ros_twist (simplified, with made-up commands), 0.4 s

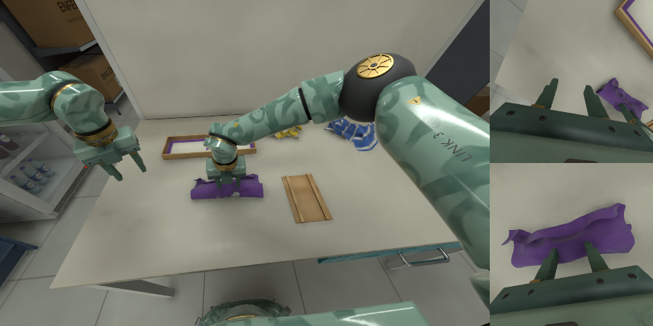R 488 16 842, 7 0 -100, 0 -100 0, 50. L 482 279 951, 0 0 -100, 42 -91 -1, 50. Base. Head -6 49. Camera 169 -7 1310, 66 -6 -75, -10 -100 0

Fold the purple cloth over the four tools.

right_twist: {linear: {x: -0.013, y: 0.000, z: -0.002}, angular: {x: 0.00, y: 0.00, z: 0.00}}
right_gripper: {position: 0.050}
left_twist: {linear: {x: 0.000, y: 0.000, z: 0.000}, angular: {x: 0.00, y: 0.00, z: 0.00}}
left_gripper: {position: 0.050}
cmd_vel: {linear: {x: 0.000, y: 0.000}, angular: {z: 0.000}}
head: {pan: 0.00, tilt: 0.00}
